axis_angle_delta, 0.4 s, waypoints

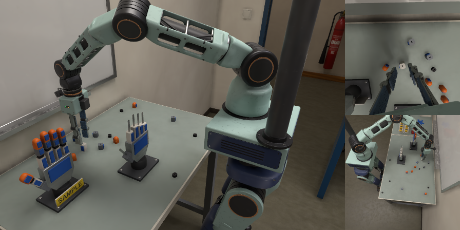R 608 175 70, -1 -1 -100, 26 -97 0, 38. Base. Camera -124 759 644, 42 -77 -48, -87 -49 1

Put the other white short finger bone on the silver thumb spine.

position: 0.1 0.1 -3.8; rotation: 0.28 -0.29 -0.91 1.3
base: 0.0 0.0 0.0
